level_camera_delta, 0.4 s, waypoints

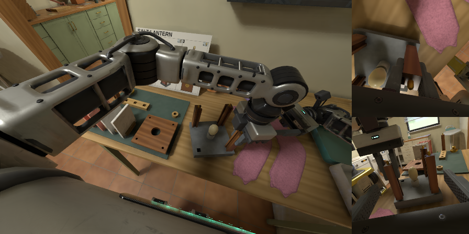R 326 327 253, -100 1 -4, -4 0 100, 110. L 205 351 186, 1 100 0, 4 0 -100, 23. Base. Head 14 52. Camera 469, 0 79 62, 100 0 0

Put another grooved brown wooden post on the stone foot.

R500500500 L501502499500500499517 B500500500
